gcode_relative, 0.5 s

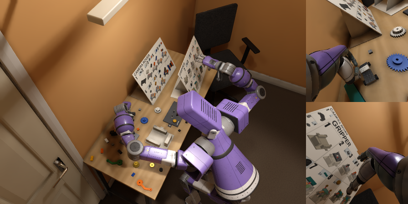R 479 -401 240, 57 -30 -77, 82 29 49, 96, tips 15 -12 123, 21 106 124, 4 106 125, -13 107 122. L 670 151 34, 0 0 -100, -62 79 0, 0, tips 18 -37 106, 18 -57 108, 7 -43 74, -10 -40 66. Base. Camera -132 691 1495, 41 -40 -82, -72 -70 -2

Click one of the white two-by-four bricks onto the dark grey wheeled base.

T2 G91 G1 X-15.9 Y-2.8 Z-7.9
